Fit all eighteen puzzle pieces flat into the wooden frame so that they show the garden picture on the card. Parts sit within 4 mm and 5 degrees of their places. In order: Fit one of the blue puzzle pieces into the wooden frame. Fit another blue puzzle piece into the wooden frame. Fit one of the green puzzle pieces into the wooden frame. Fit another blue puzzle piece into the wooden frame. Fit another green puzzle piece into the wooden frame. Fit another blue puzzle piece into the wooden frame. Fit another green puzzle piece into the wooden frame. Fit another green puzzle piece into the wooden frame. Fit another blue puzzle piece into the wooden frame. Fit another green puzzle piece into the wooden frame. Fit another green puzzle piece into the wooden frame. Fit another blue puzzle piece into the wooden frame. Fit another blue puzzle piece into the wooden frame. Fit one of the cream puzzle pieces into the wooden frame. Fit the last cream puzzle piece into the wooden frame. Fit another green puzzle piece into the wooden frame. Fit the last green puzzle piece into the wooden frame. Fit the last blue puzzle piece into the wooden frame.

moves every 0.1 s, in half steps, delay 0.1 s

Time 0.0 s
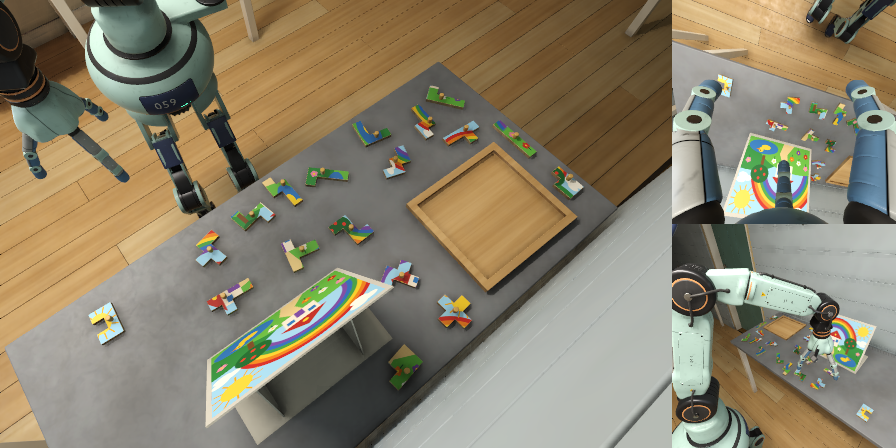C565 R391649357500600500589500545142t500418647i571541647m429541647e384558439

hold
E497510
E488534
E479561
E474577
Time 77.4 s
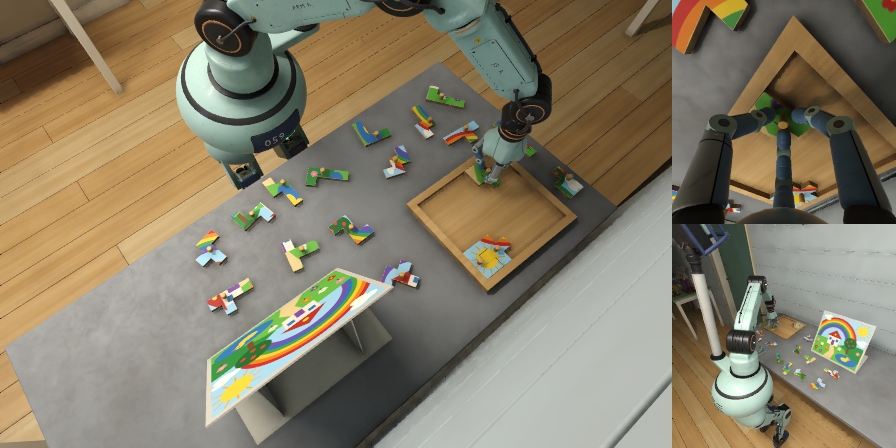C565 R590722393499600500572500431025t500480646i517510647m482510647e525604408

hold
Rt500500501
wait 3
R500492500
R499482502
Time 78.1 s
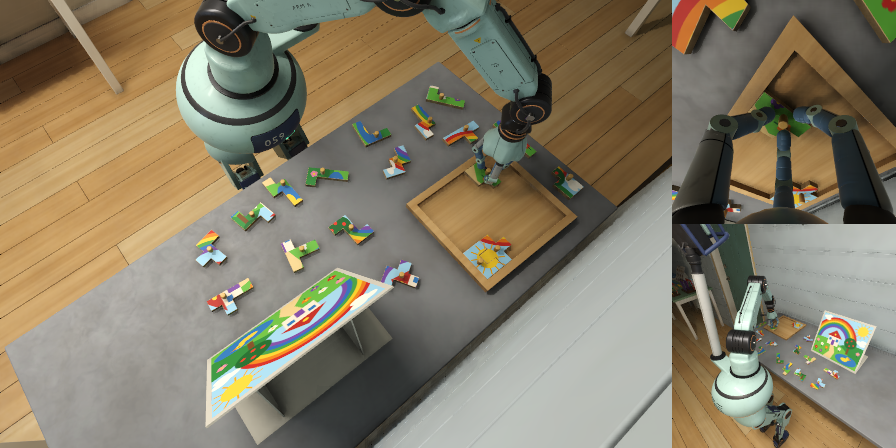C565 R590721393499600500572500431026t500479647i518511647m482510647e525604408

R497466500
R492456504
R469458513
R442468525500502500500
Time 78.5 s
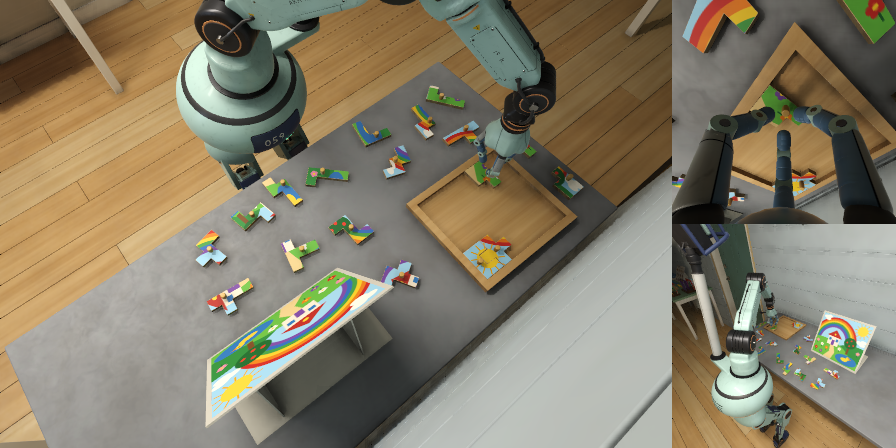C565 R587713394500600500572500431026t500479647i518511647m482510647e521596410

R425482532
R416494538500502500500
R413500538502504501500
R412498537
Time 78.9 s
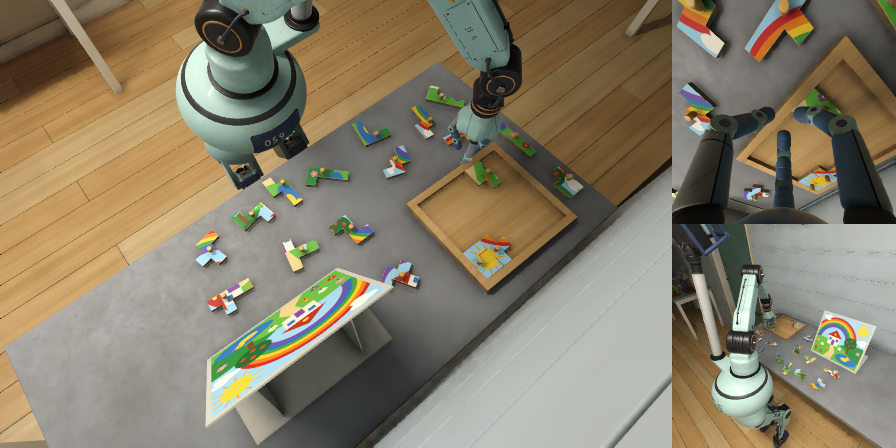C565 R569711402500600500570499429026t500479647i518511647m482510647e512584412

R410498538500502503500
R412498540499504502500
R412500542
R412500542502502501500
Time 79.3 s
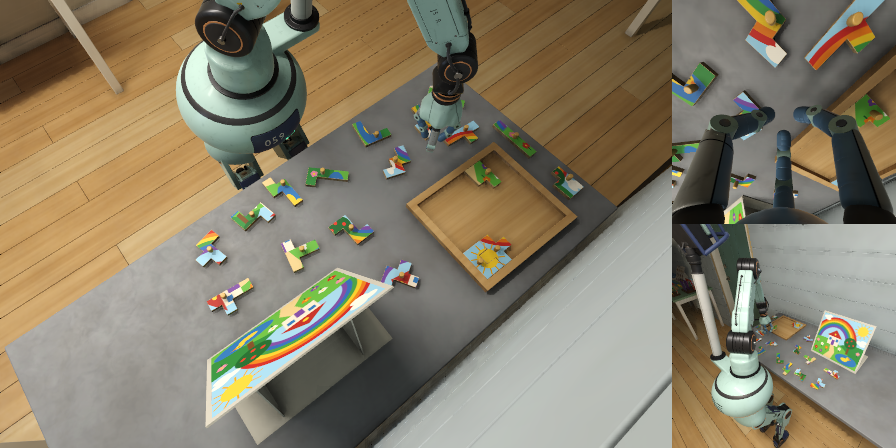C565 R550711410500600499569499428026t500479647i518511647m482510647e503575416

R413502541502502501500
R415504539502504501500
R417506536
R424508531500502500500
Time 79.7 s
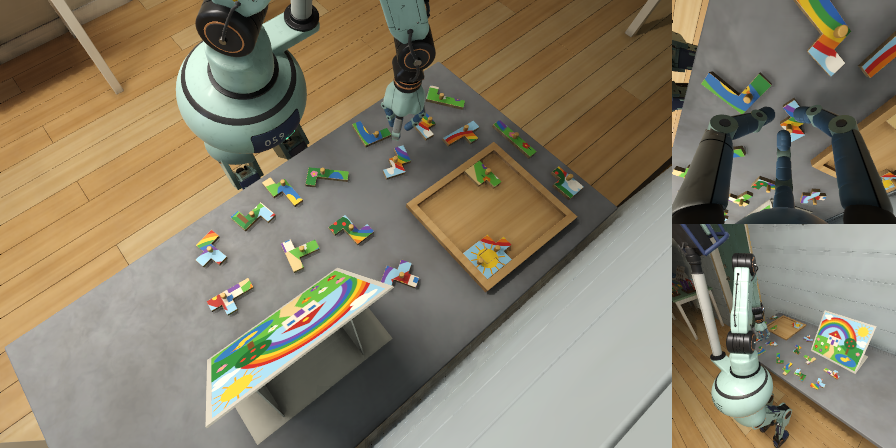C565 R531711419500600500567500426026t500479647i518511647m482510647e496569418

R443520523
R467532515502502501500
R488530506
R496520502
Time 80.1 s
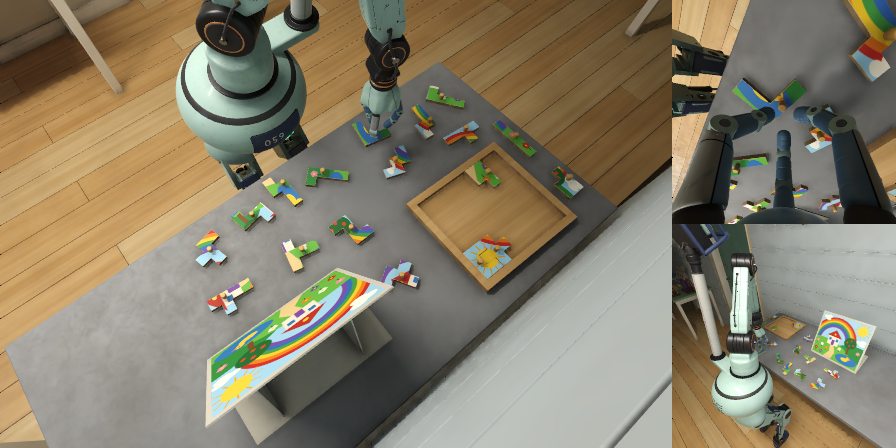C565 R523717422500600500566500425026t500479647i518511647m482510647e499570419

R499510502
hold
hold
R502508501
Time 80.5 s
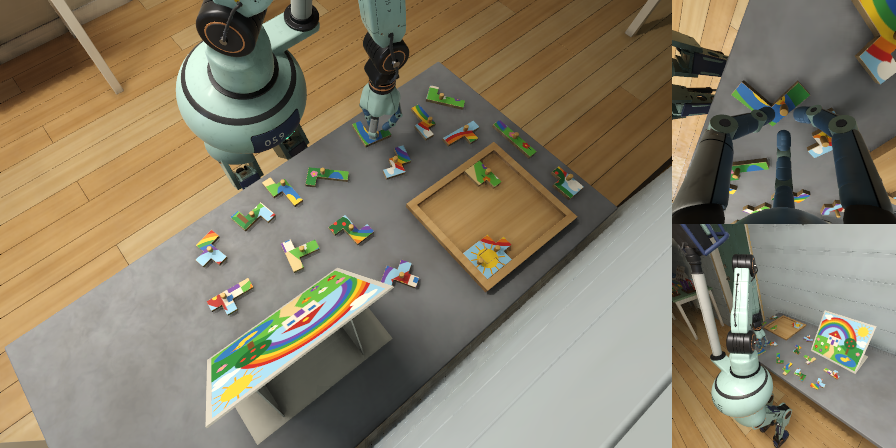C565 R523718423500600500566500425026t500479647i518511647m482510647e500571419

R502518501497500500500
R502522501
R502522501500500500500
R500518500
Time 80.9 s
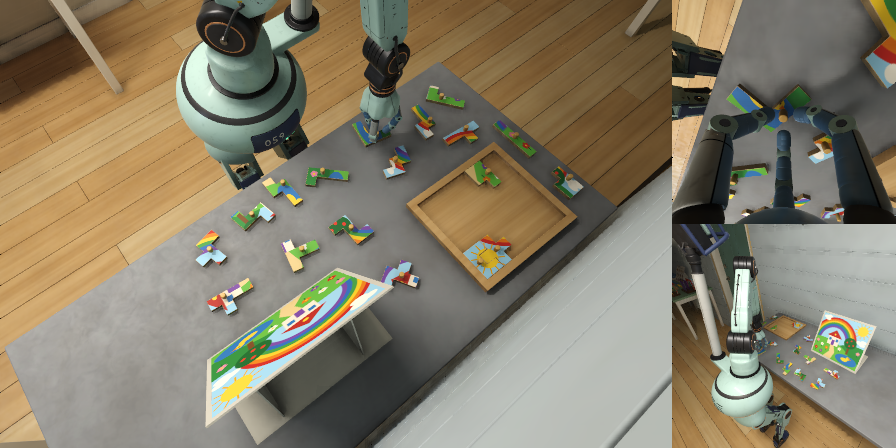C565 R523722423500600499566499425026t500479647i518511647m482510647e504575418

R500512500
hold
hold
R500500500
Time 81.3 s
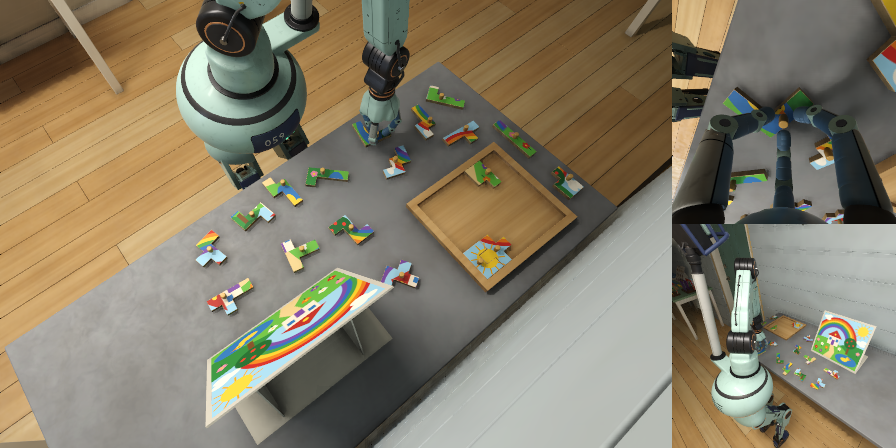C565 R523724423500600499566500425026t500479647i518511647m482510647e506576418

hold
hold
Rt500506500i495497500m505497500
hold
Rt500506500i495497500m505497500
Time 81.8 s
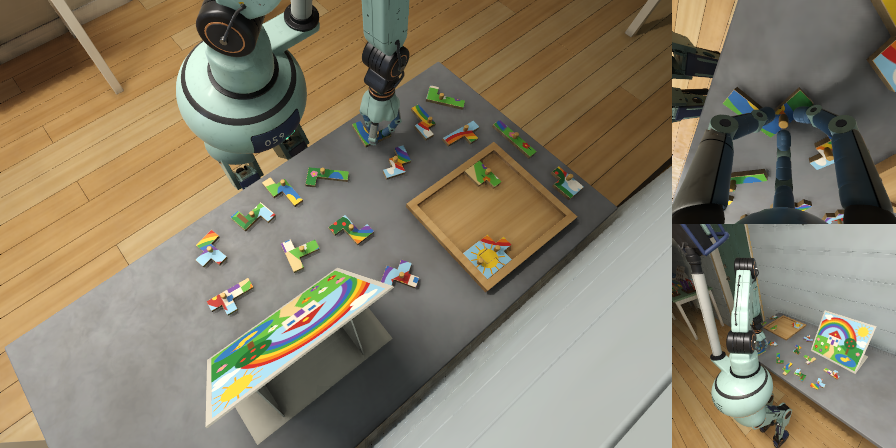C565 R523724423500600499566500425021t500482647i516510647m484509647e506576418

Rt500506500i495497500m505497500
Rt500506500i495497500m505497500
Rt500506500i495497500m505497500
Rt500502499i498498499m503499499
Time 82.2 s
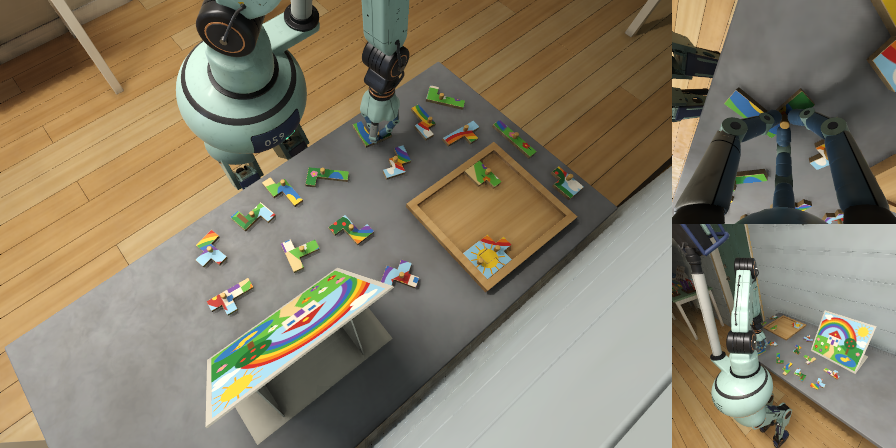C565 R523724423500600499566500425009t500489648i511507648m488506648e506576418

Rt500505497i493496496m507496496
Rt500506495i492495494m509495494
Rt500506496m508495495
Rt500506497
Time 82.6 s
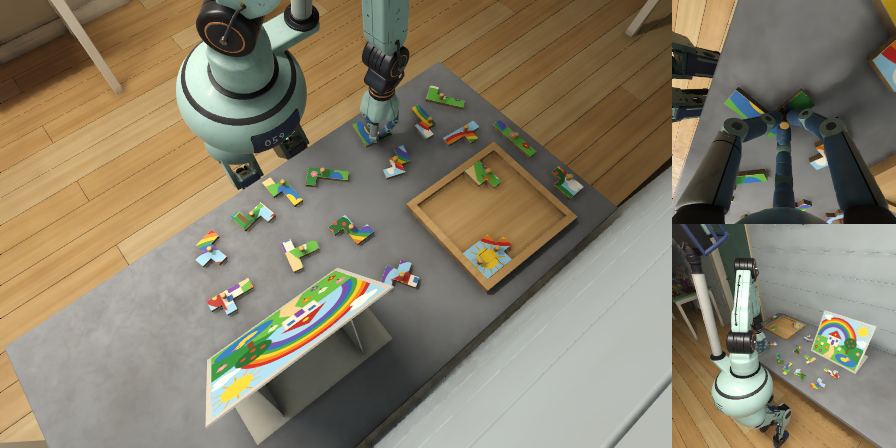C565 R523724423500600499566500425007t500489646i511506646m489506647e506576418

Ri493496496m507496496
R500496500
R500490500
R499480502500502500500
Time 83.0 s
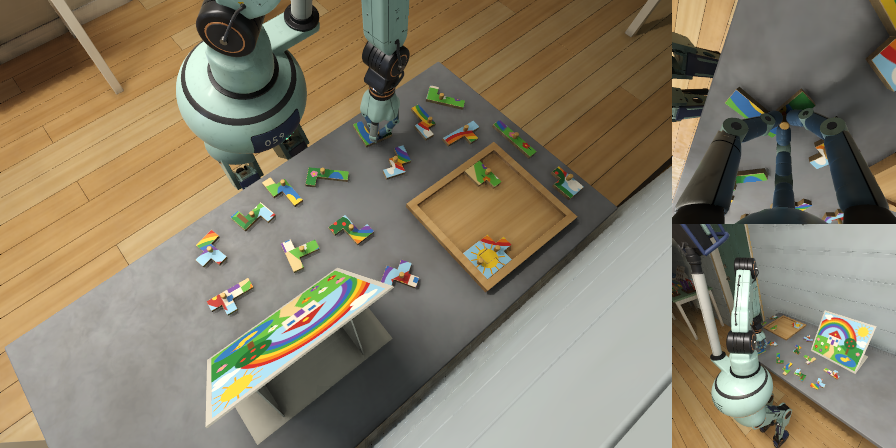C565 R523723423500600499566499425007t500489647i511506646m489506647e505575418

R497472500500506500500
R500462497500514500500
R503456493500524500500
R516458480500530500500
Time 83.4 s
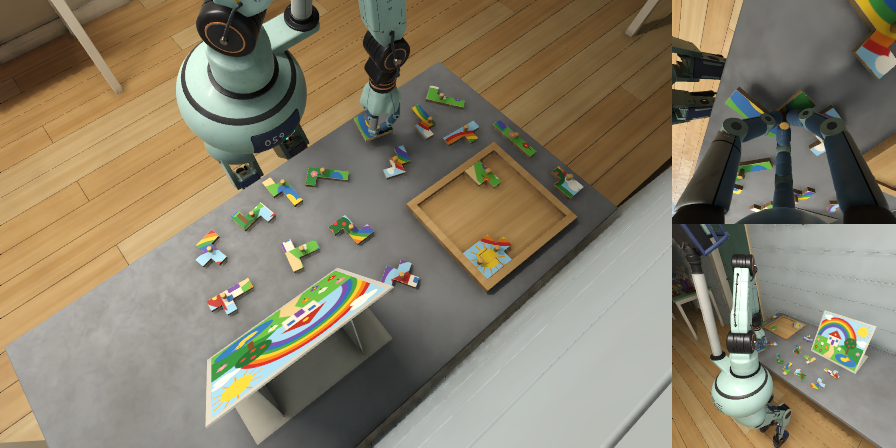C565 R523715422500600499558499419007t500489647i511506646m489506647e497569419

R527466463502534501500
R534482448502536501500
R538492440500536500500
R539498442499536502500
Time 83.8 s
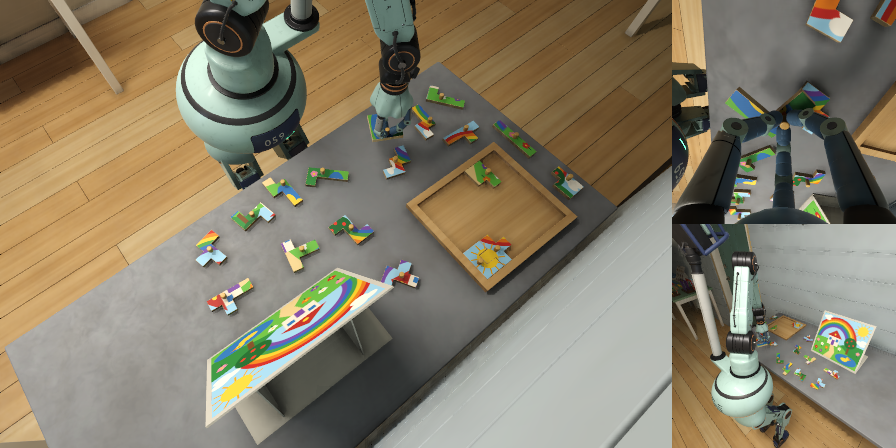C565 R530710412500600500535500406007t500489647i511506646m489506647e494568415

R542498441499536502500
R540498440498536499500
R539498439498536499500
R539498439500534500500
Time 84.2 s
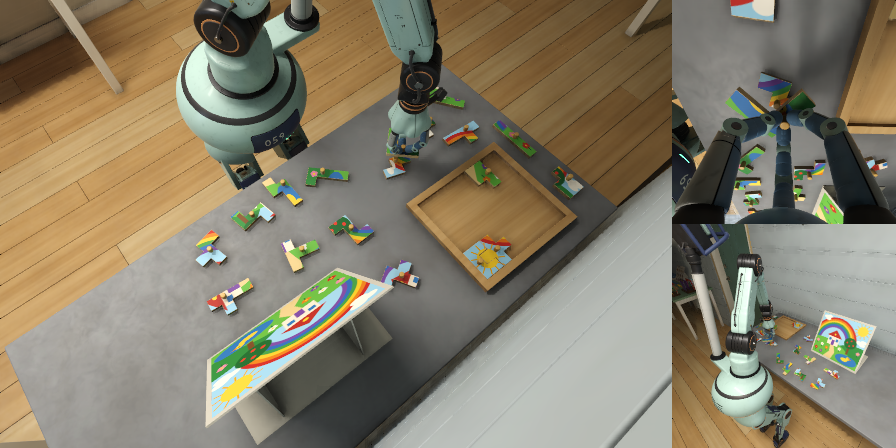C565 R539710399499600500507500400007t500489647i511506646m489506647e497572410

R540500440500534500500
R539500442498536499500
R538500440497536500500
R536498439497536500500
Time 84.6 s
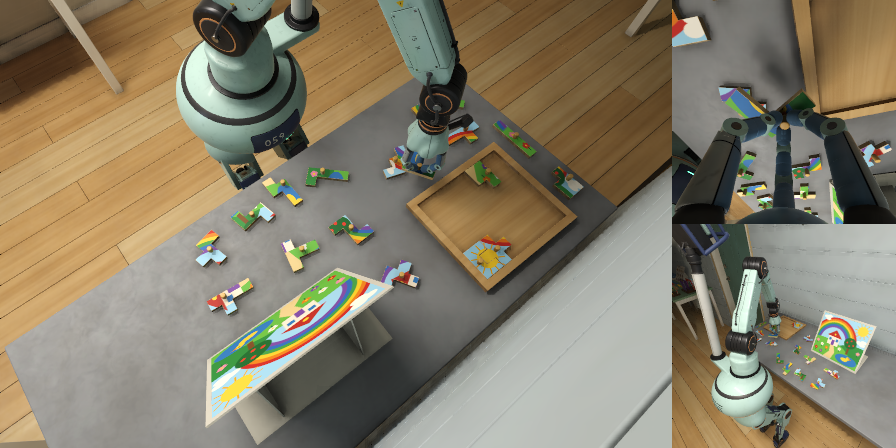C565 R548710386499600500480500402007t500489647i511506646m489506647e501577405

R538498440500536500500
R539502442500536500500
R538508446498534499500
R531520458498534499500
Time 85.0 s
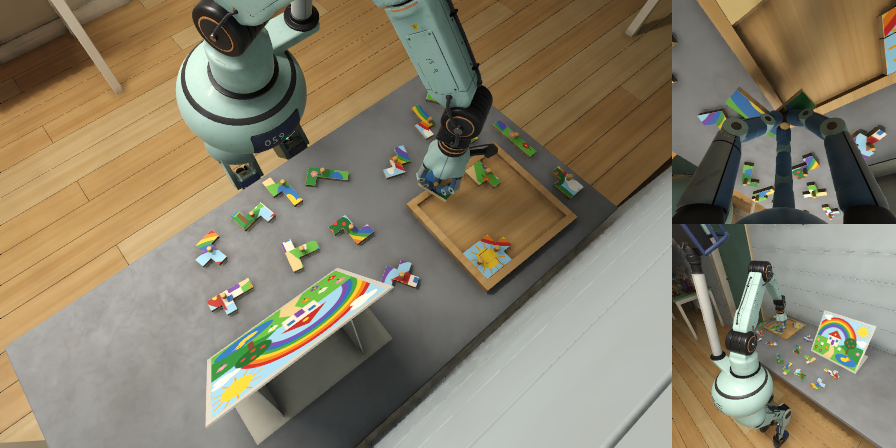C565 R556710373499600500455500411007t500489647i511506646m489506647e504583399

R521532473498532499500
R510534488498522499500
R501530496500512500500
R500522500500506500500
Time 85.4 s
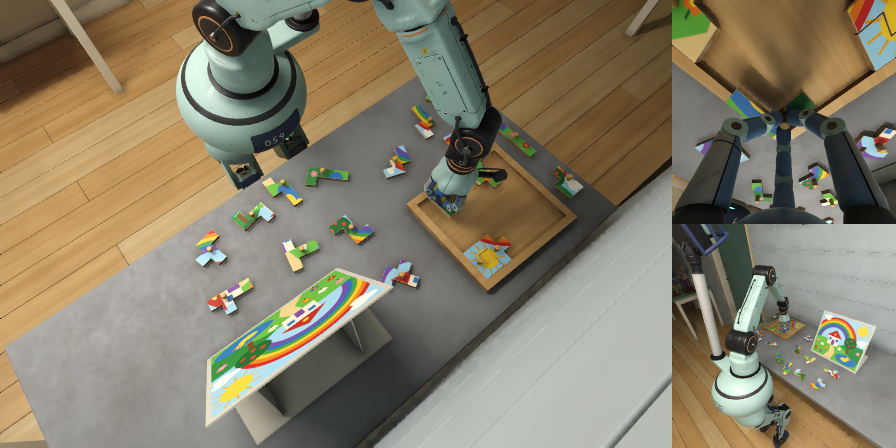C565 R559717369499600501440500420007t500489647i511506646m489506647e508589396

R500512500
R500506500498500499500
Ri493497497m508496496
hold
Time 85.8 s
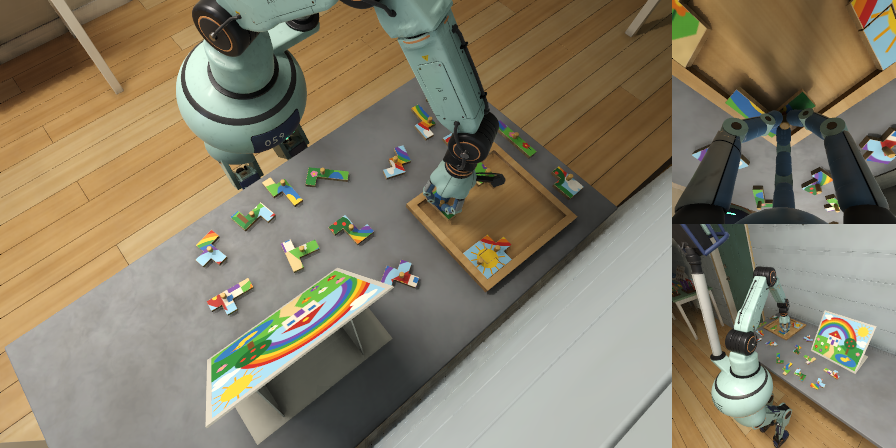C565 R559719369499600500439500421007t500489647i511506646m489506647e509590395

hold
R502500501502498501500
R503502500503496503500
R503506500503496503500
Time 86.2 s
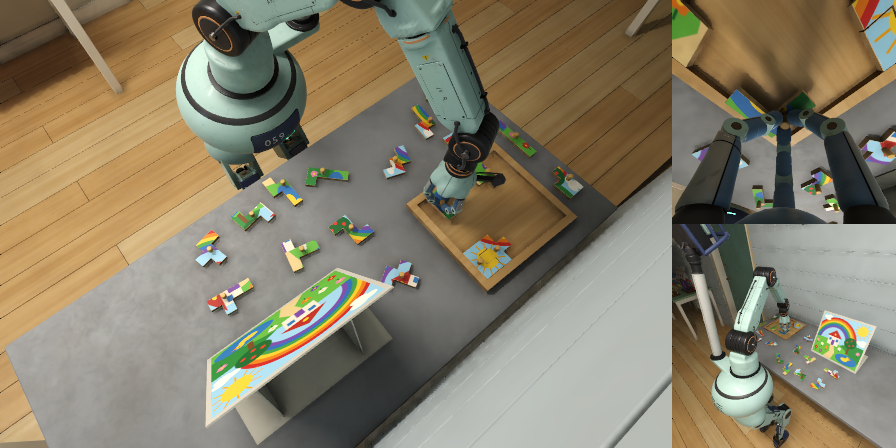C565 R559719369499600501440500420007t500490647i511506647m489506647e509591395

R502508501
R502510501
R500510500
hold
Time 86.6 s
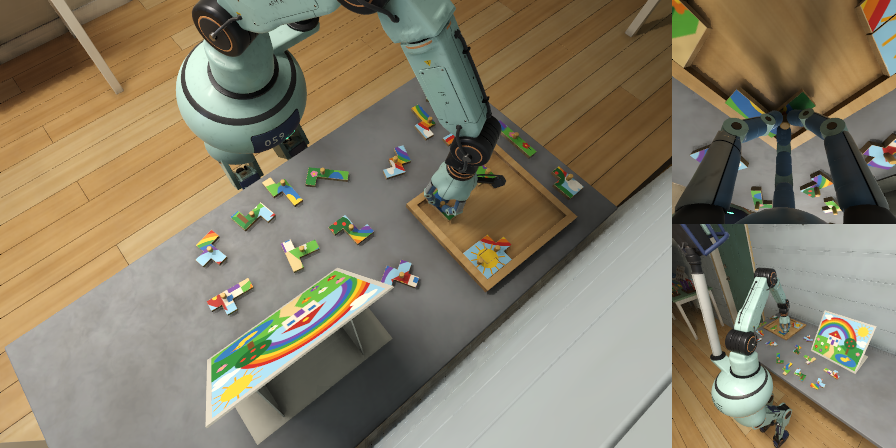C565 R559721369498600502441500419007t500490647i511506647m489506647e510592395

hold
R500500500
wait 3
R499502502500502500500
R499504502
R500506500
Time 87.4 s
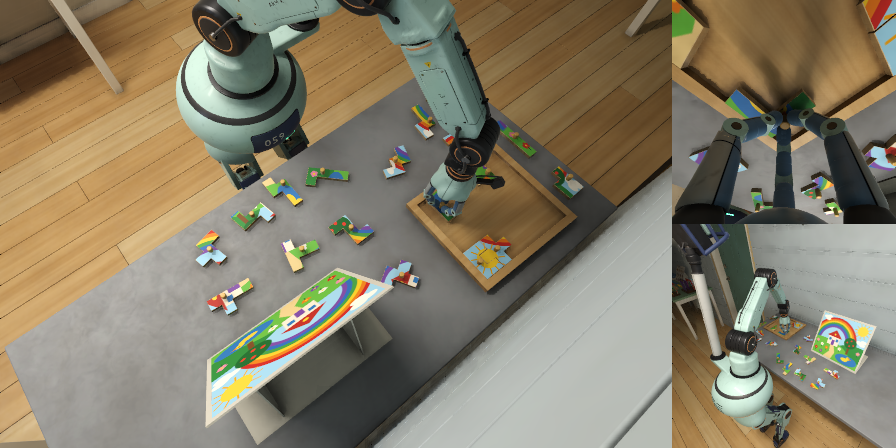C565 R559722370498600502440500420007t500490647i511506647m489506647e511593395

hold
hold
hold
R498500499
hold
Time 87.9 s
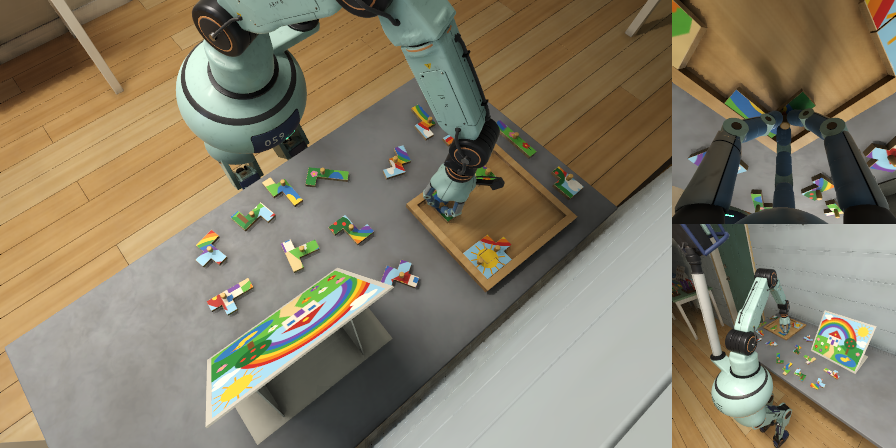C565 R559722369498600502440500420007t500490647i511506647m489506647e511593394

R497500500
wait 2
Rt500505498
Rt500502499i497498499m503498498
Rt500499500i501500500m499500500
Rt500497500i502501500m498501500
Rt500496500i504502500m496502500
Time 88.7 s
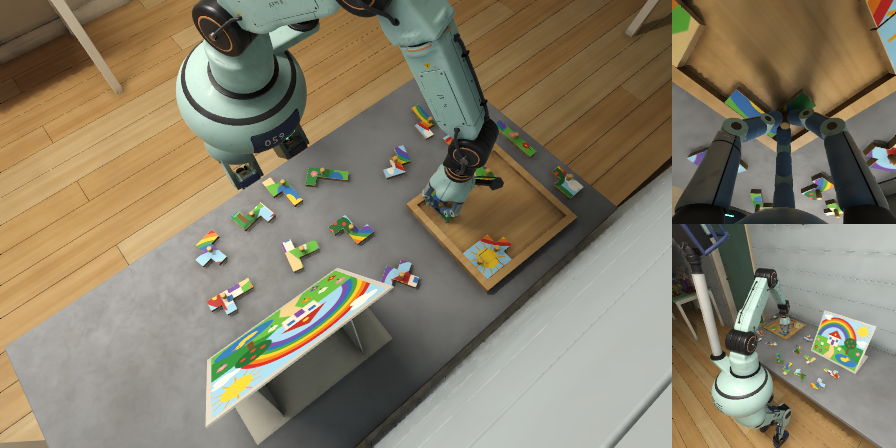C565 R559722369498600502440500420010t500488647i512507647m488506647e511593394

Rt500491500i508505500m492505500
Ri506503500m494504500
Ri503502500
hold
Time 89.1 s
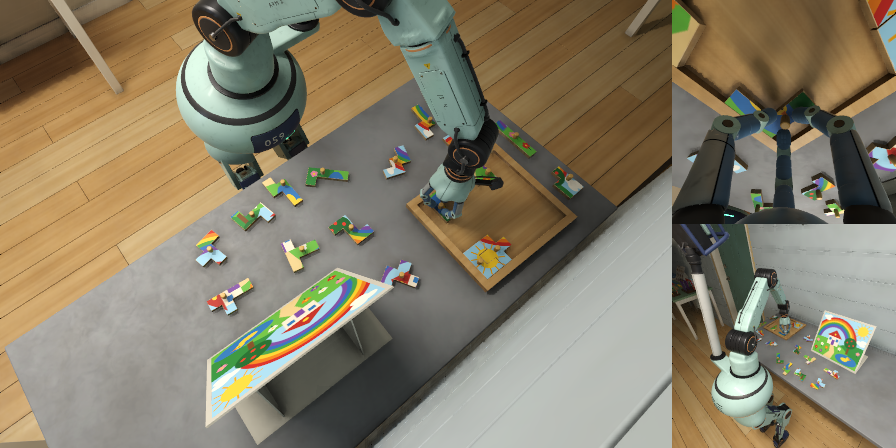C565 R559722369498600502440500420025t500480647i518510647m482510647e511593394

hold
Rt500503500i497498500m503499500
Rt500506500i495497500m505497500
hold
Rt500506500i495497500m505497500
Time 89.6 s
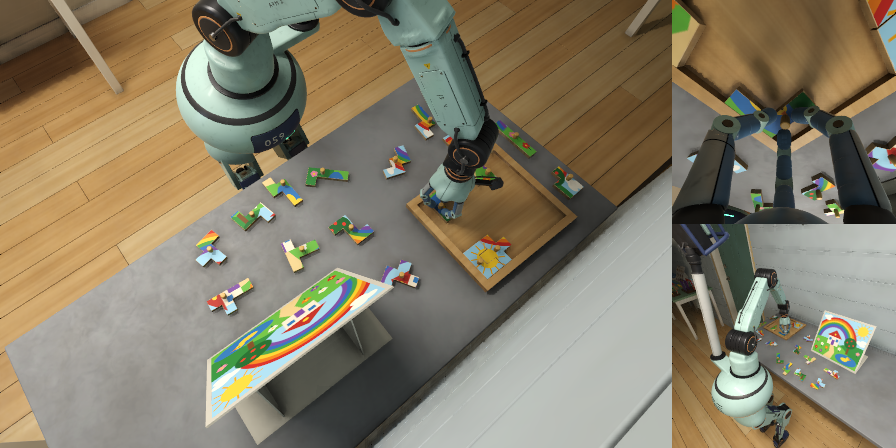C565 R559722369498600502440500420017t500484647i515508647m485509647e511593394

Rt500505500i495497500m505497500
Rt500505500i495497500m505497500
Rt500506499i499499499m505497499
Rt500502499i496498498m503498498
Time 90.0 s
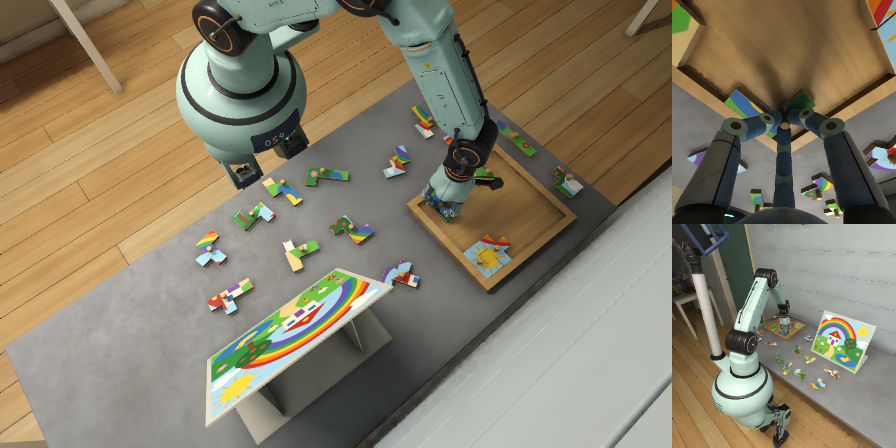C565 R559722369498600502440500420009t500489647i512507648m489506648e511593394

Rt500505497i492495495m507496495
Rt500504497i492495496m506496496
Rt500504498i493496497
Rm505497497
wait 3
R502500501500502500500
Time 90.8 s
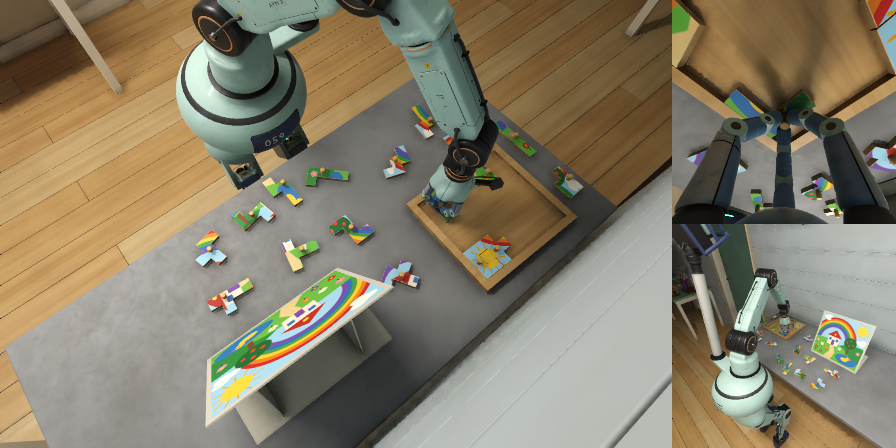C565 R559722369498600502440500420008t500489647i511506647m489506647e511593394

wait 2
Ri494497497m505498498
Rt500502499i497499499m502499499
Rt500499500i501500500m499500500
Rt500497500i502501500m498501500
Rt500495500i504502500m496502500
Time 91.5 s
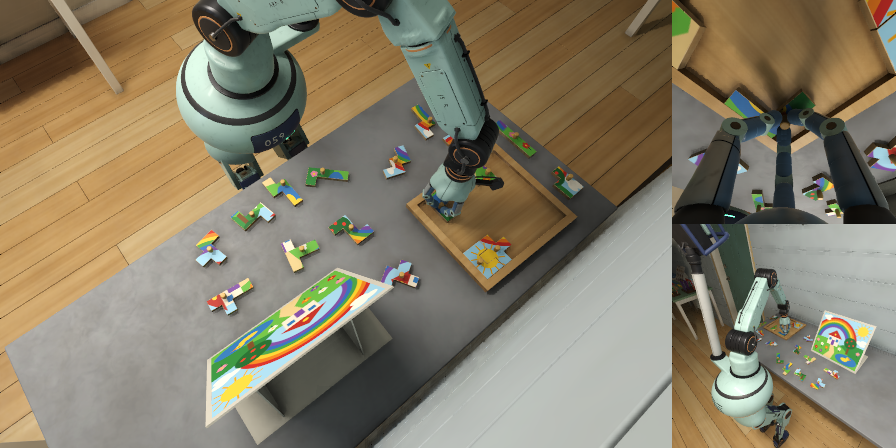C565 R559722369498600502440500420011t500488647i512507647m488507647e511593394

Rt500491500i508505500m493504500
Rt500493500i506504499m495503500
Ri503502499
hold
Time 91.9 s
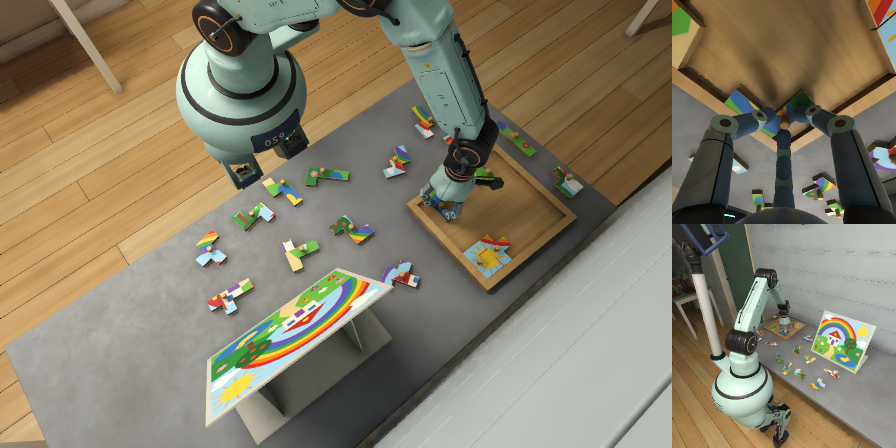C565 R559722369498600502440500420025t500479647i518511646m482510647e511593394

hold
R501494498
R503484500
R500472500500504500500
R500464500500508500500
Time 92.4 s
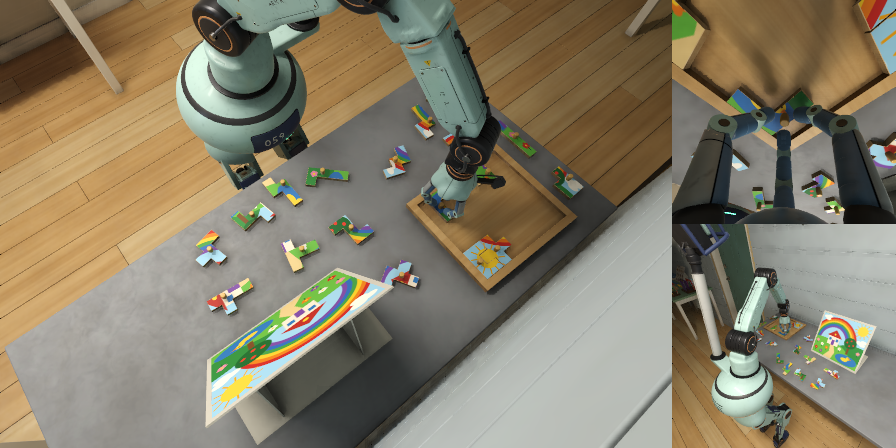C565 R559719369498600502439500421025t500479647i518510646m482510647e510591395

R503458505498518499500
R507456516497526500500
R516464528499532502500
R524476540500532500500
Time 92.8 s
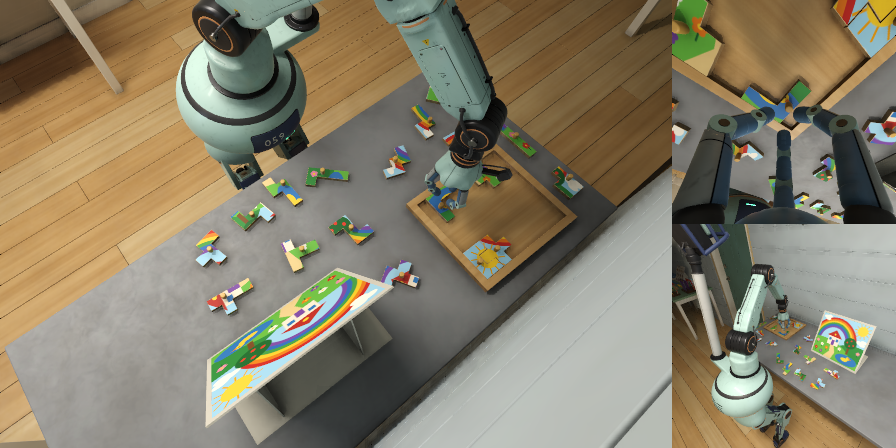C565 R561710373498600501425499433025t500479647i518510646m482510647e507586399

R527486543500532500500
R526490544500532500500
R523492542498532499500
R521494538498530499500
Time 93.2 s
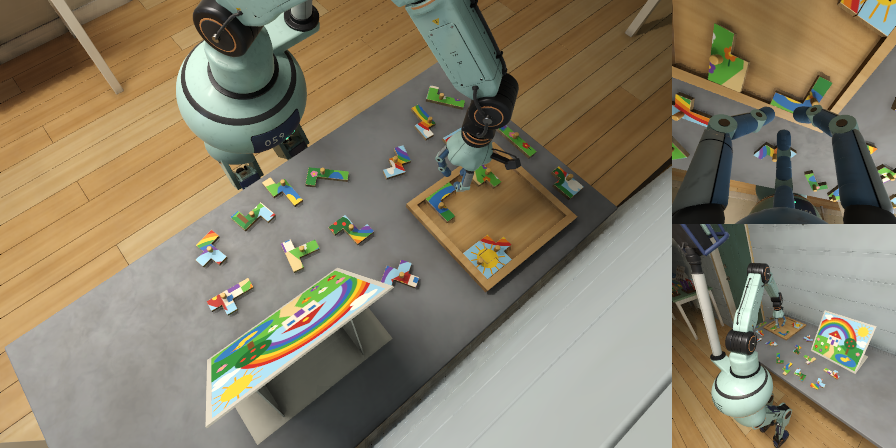C565 R567707382499600500411499454025t500479647i518510646m482510647e509584404

R516496528498526499500
R510498516500522500500
R507500508
hold
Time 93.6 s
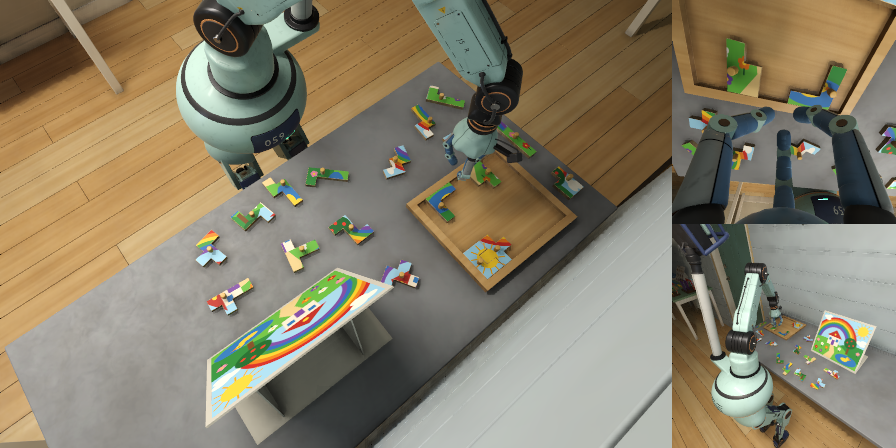C565 R569707386499600500405499468025t500479647i518510646m482510647e510584406

R500500500
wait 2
B500503500
B500507500
B500512500
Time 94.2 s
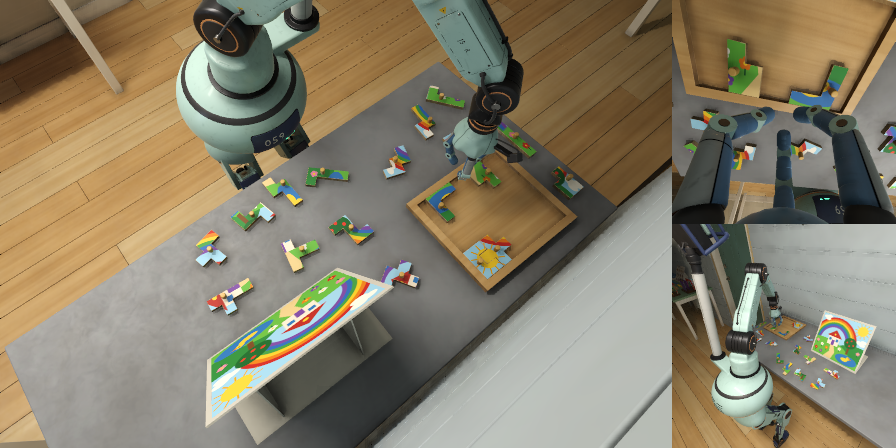C565 R570707387499600500405499468025t500479647i518510646m482510647e511584407

B500517500
B500522500
B501526500
B501530500
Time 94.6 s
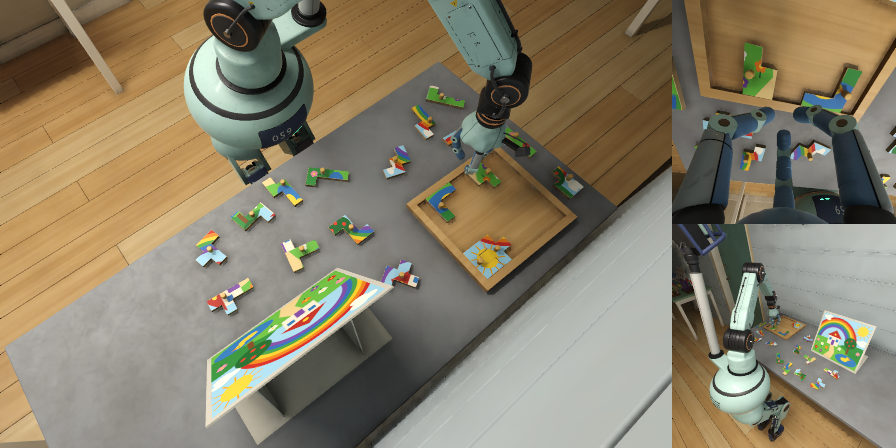C565 R576707392499600500405499468025t500479647i518510646m482510647e518584413

B500532500
B500534500
B501535500
B501536500
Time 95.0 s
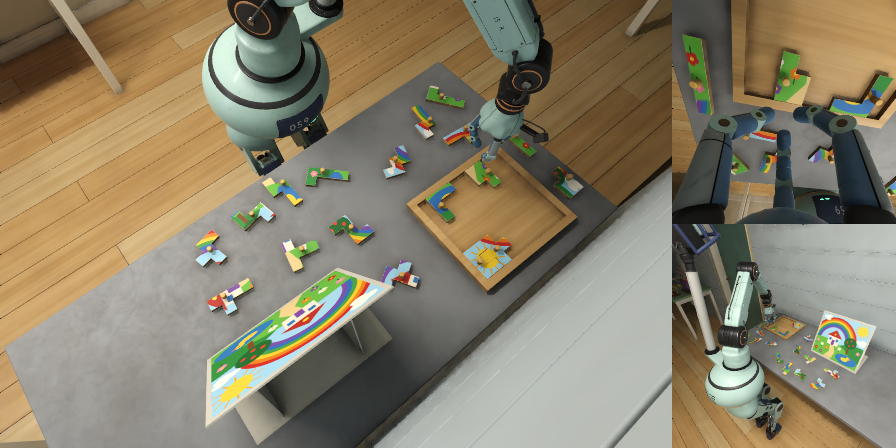C565 R588707401499600500405499468025t500479647i518510646m482510647e530584422

B500536500
B500535500
B501534500
B501532499
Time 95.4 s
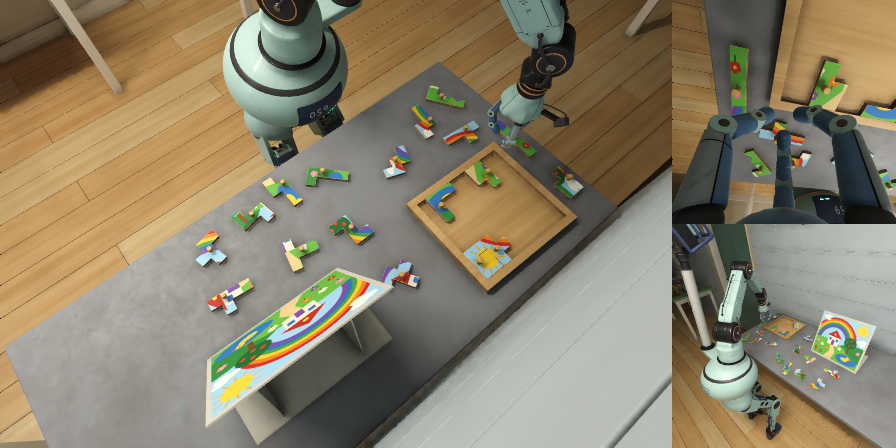C565 R600707411499600500405499468025t500479647i518510646m482510647e542584431

B500529499
B500526500
B500522500
B500517500
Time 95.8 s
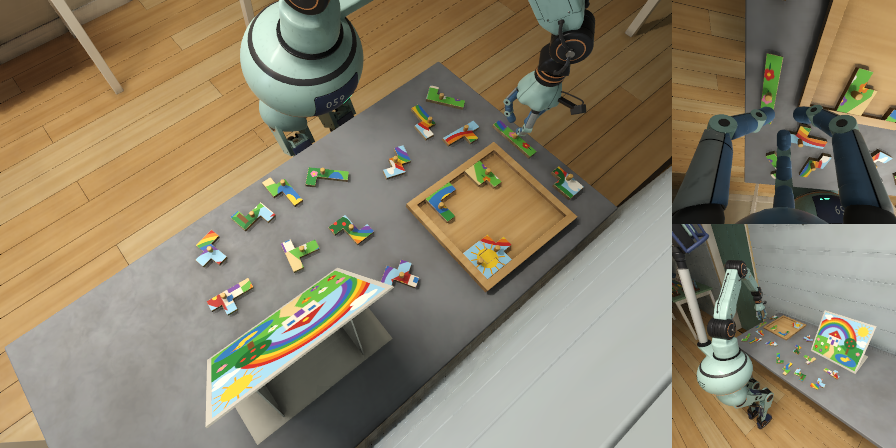C565 R610707418499600500405499468025t500479647i518510646m482510647e551584438

B500512500
B500507500
hold
hold
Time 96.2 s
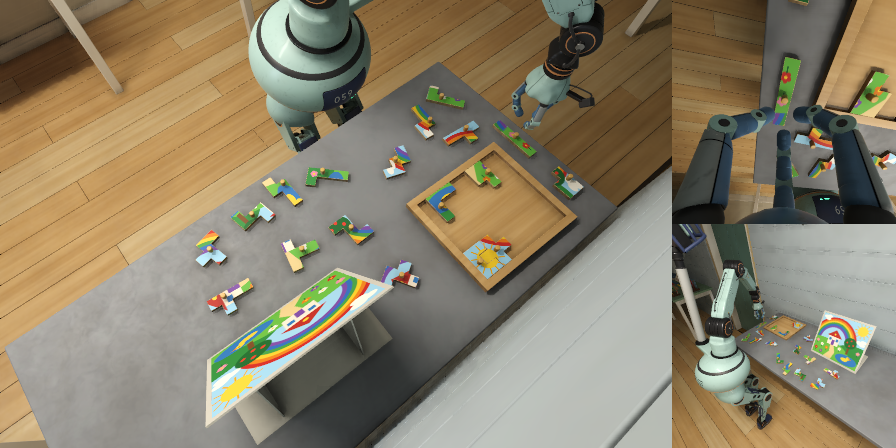C565 R614707421499600500405499468025t500479647i518510646m482510647e554584441

R496522499
R492548501
R496562502
R500562500
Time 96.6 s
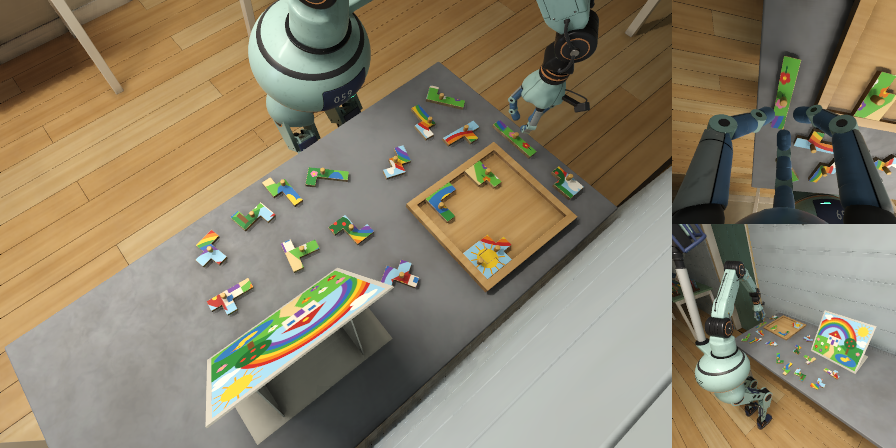C565 R612714421499600500405499468025t500479647i518510646m482510647e557589439

R500552500
R500536500
R500518500
hold
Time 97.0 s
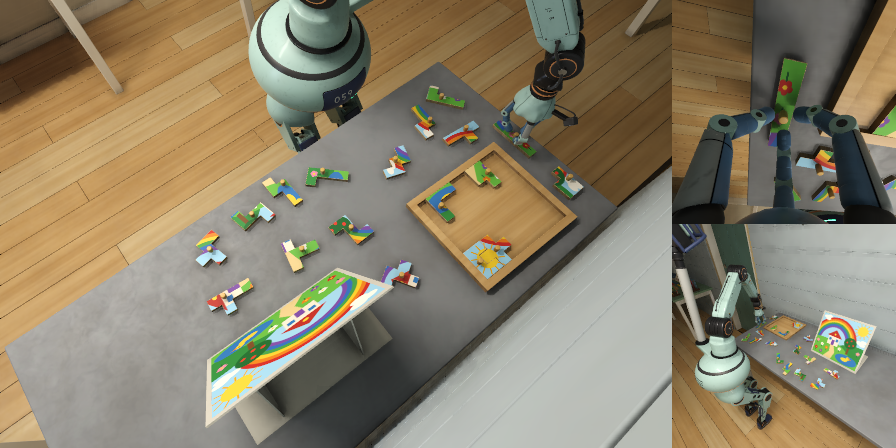C565 R612724421499600500405499468025t500479647i518510646m482510647e560594438

hold
hold
Rt500505500i496498500m505497500
hold
Rt500505500i496498500m505497500
